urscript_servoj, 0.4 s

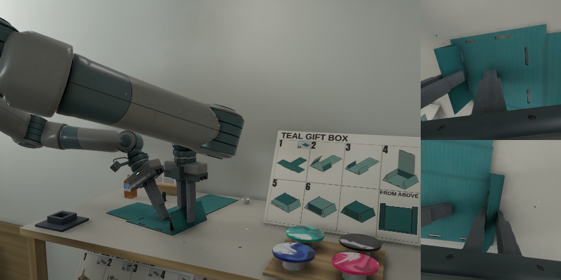R joints 71 14 -86 81 -109 86 -123, 635 -23 29, 1 -1 -100, 16 -99 1, 19. L joints 56 36 -74 95 78 -57 60, 618 65 16, 10 -54 -84, -14 82 -55, 0. Torso joints 747. Base. Camera -81 -884 421, 68 72 -15, 73 -69 -1
servoj([1.2316, 0.2505, -1.5064, 1.4085, -1.9033, 1.5074, -2.1449]) # right
rq_move(217) # right
servoj([0.9791, 0.6281, -1.2981, 1.6537, 1.3636, -0.9913, 1.0540]) # left
rq_move(255) # left
set_torso([0.747])
set_base([0.000, 0.000, 0.0000])

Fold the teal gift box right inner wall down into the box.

servoj([1.2270, 0.2588, -1.4812, 1.4141, -1.8774, 1.4826, -2.1629]) # right
rq_move(207) # right
servoj([0.9679, 0.6148, -1.3072, 1.6332, 1.3546, -0.9837, 1.0481]) # left
rq_move(254) # left
set_torso([0.746])
set_base([0.000, 0.000, 0.0005])
